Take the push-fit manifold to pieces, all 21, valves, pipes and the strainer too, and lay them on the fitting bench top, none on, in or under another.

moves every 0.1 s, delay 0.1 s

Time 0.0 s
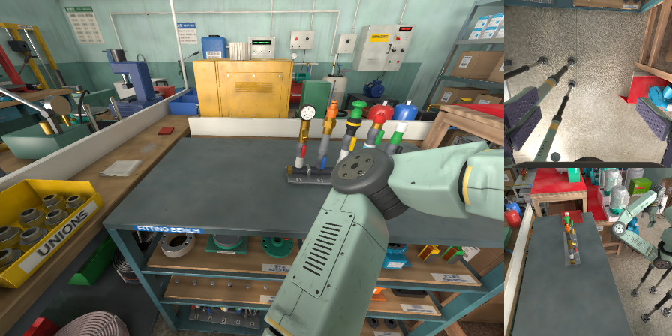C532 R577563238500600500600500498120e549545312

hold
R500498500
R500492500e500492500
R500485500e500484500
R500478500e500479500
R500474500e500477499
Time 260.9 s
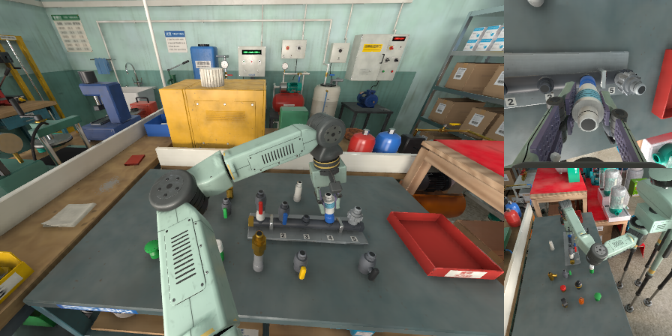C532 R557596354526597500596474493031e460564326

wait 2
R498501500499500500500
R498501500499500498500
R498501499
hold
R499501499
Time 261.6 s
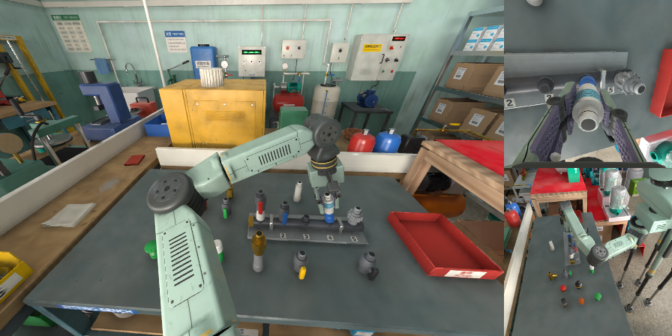C532 R557596354529596500596471494031e459566325

hold
hold
R498501500500500500500
R498502500500500499500
R498502500499500499500
hold
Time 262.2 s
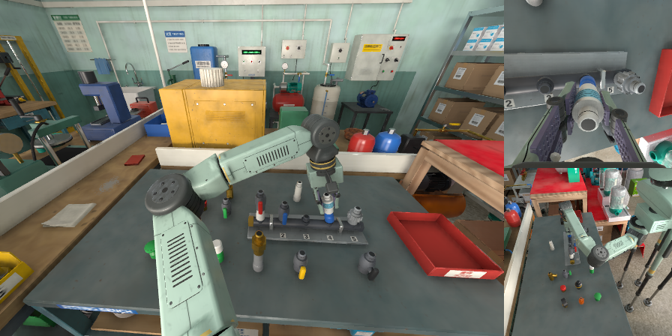C532 R557596354530595500595470493031e457567325

hold
R498501500500500499500
R498501500500500498500
R498501501
hold
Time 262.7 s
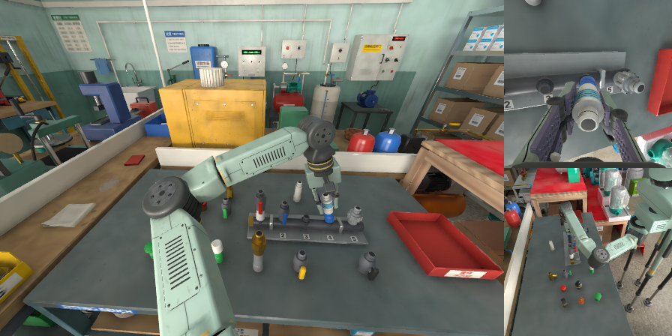C532 R556596354533594500594467493031e456568324

hold
R499501500500499499500
R498501500500499498500
R498501500500500498500
R499501500
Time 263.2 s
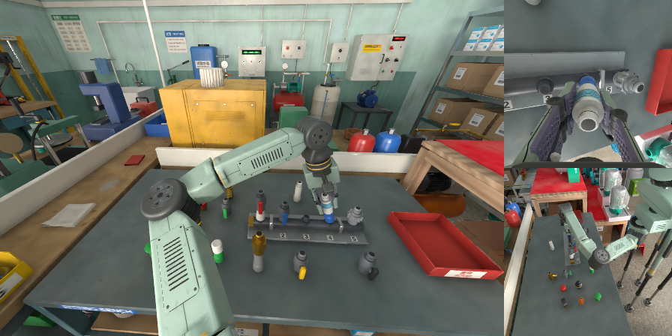C532 R556596354535594500594465494031e455569324

hold
hold
R499501500500500499500
R498501500500500498500
R498501500
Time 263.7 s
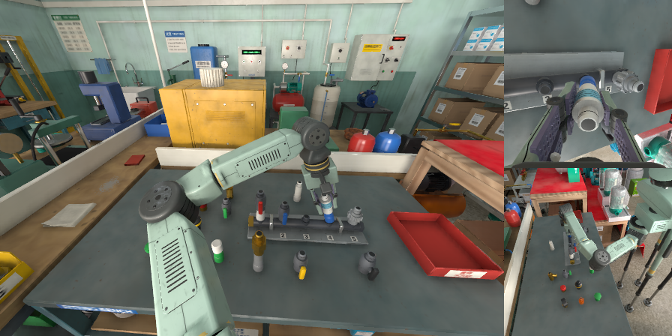C532 R555596354537593500593463494031e454570324

hold
hold
R498501500500500499500
R498501500500500497500
hold
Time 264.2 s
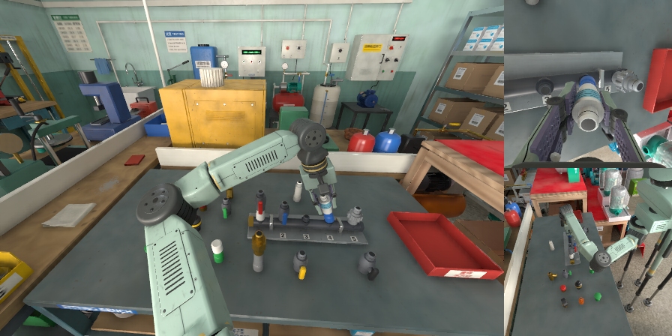C532 R555596354539592500592461493031e453571323

hold
hold
R499501500
R498502500
hold
hold
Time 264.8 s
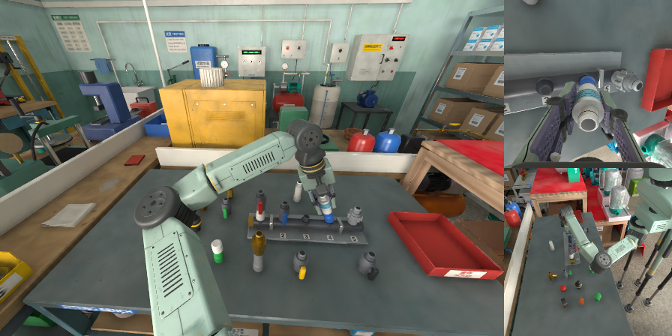C532 R555596354541591500591459493031e451573322

hold
hold
R498502500
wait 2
R498502500
R497502500
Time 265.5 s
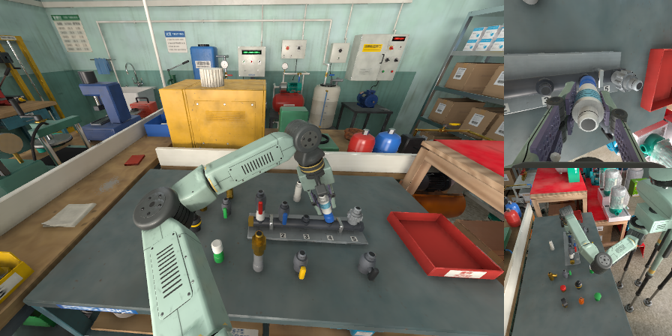C532 R554596354542591500591458493031e451573322

hold
hold
R497502500
R496501500
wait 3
R496501501
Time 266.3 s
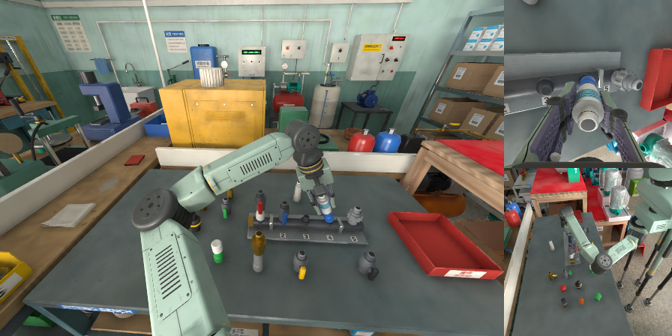C532 R554596354542591500590458493031e450574322

hold
hold
hold
R496501501
hold
hold
R496500501
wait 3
